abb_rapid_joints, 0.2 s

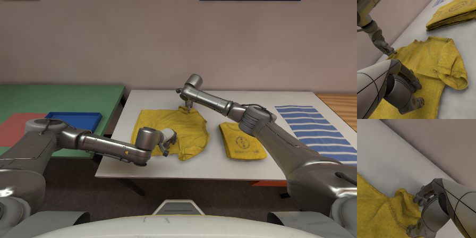R joints 59 23 -59 73 45 -78 58, 732 -65 848, -30 0 -95, 95 -1 -30, 54, tips 13 15 134, 25 86 135, 7 86 135, -12 88 131. L joints 51 47 -92 131 10 -66 76, 457 46 837, 0 0 -100, -82 57 0, 19, tips 16 -34 134, 25 -68 135, 6 -69 135, -11 -69 132. Torso joints 757. Base. Head 0 50. Camera 132 1 1451, 64 0 -77, 0 -100 0
T_ROB_R: MoveAbsJ [58.7,22.9,-59.5,73.3,44.8,-78.2,57.6], vmax, fine, tool0;
T_ROB_R: g_MoveTo 54.4;
T_ROB_R: Set_thumb [12.8,15.4,134.3];
T_ROB_R: Set_index [24.8,85.7,135.3];
T_ROB_R: Set_middle [6.6,86.3,135.2];
T_ROB_R: Set_ring [-11.7,87.6,131.3];
T_ROB_L: MoveAbsJ [51.0,46.8,-92.3,130.7,10.5,-66.0,76.5], vmax, fine, tool0;
T_ROB_L: g_MoveTo 18.8;
T_ROB_L: Set_thumb [15.8,-33.7,134.0];
T_ROB_L: Set_index [24.5,-68.0,135.0];
T_ROB_L: Set_middle [6.1,-69.4,135.2];
T_ROB_L: Set_ring [-11.1,-69.2,131.6];
Set_torso [757.2];
Set_base [0.0,0.0,0.0];
Set_head [0.1,50.1];

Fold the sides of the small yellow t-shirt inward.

T_ROB_R: MoveAbsJ [58.7,22.8,-59.5,73.0,44.9,-78.1,57.5], vmax, fine, tool0;
T_ROB_R: g_MoveTo 55.0;
T_ROB_R: Set_thumb [12.2,15.3,134.3];
T_ROB_R: Set_index [24.9,86.3,135.4];
T_ROB_R: Set_middle [6.6,86.4,135.4];
T_ROB_R: Set_ring [-11.7,87.8,131.3];
T_ROB_L: MoveAbsJ [50.9,46.8,-92.4,130.6,10.5,-65.9,76.5], vmax, fine, tool0;
T_ROB_L: g_MoveTo 6.8;
T_ROB_L: Set_thumb [16.8,-45.7,131.0];
T_ROB_L: Set_index [24.5,-63.0,133.9];
T_ROB_L: Set_middle [6.1,-66.4,134.2];
T_ROB_L: Set_ring [-11.1,-64.2,131.6];
